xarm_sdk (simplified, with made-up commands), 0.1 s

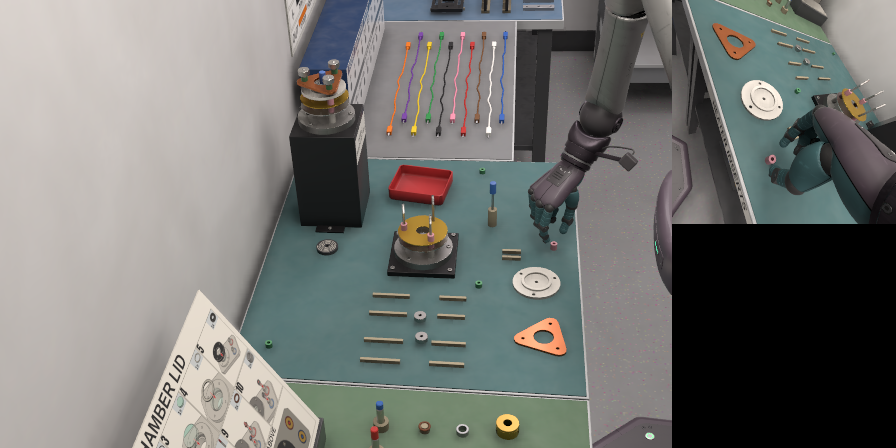R 324 -109 41, 0 1 -100, 70 72 0, 16, tips 15 25 124, 15 69 126, 6 43 74, -10 40 66, -21 40 59. Base. Camera 308 1378 1180, 23 -77 -60, -97 -23 -8
arm.set_servo_cartesian([324.2, -108.6, 40.9, 179.9, -0.4, 135.7])
arm.set_gripper_position(139)
arm.move_thumb(14.9, 25.2, 124.1)
arm.move_index(15.3, 68.6, 125.6)
arm.move_middle(5.8, 43.1, 73.9)
arm.move_ring(-10.3, 40.1, 65.8)
arm.move_little(-21.1, 39.5, 59.1)
base.move(0.0, 0.0, 0.0)

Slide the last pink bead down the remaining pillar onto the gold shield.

arm.set_servo_cartesian([324.2, -109.3, 37.5, 179.9, -0.4, 135.7])
arm.move_thumb(15.0, 25.7, 124.1)
arm.move_index(15.1, 68.4, 125.6)
arm.move_middle(6.2, 43.3, 73.6)
arm.move_ring(-10.4, 40.1, 65.3)
arm.move_little(-20.9, 39.6, 59.2)
base.move(-0.1, 0.0, 0.0)
